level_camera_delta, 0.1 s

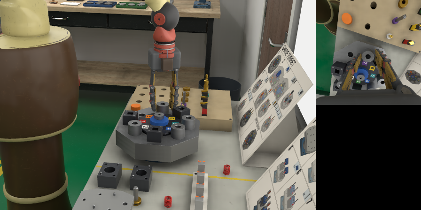R 27 503 1140, 1 100 0, 98 -1 22, 48. Base. Camera 572, 1 41 91, 100 -2 0

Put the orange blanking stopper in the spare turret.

R498496500500500500500
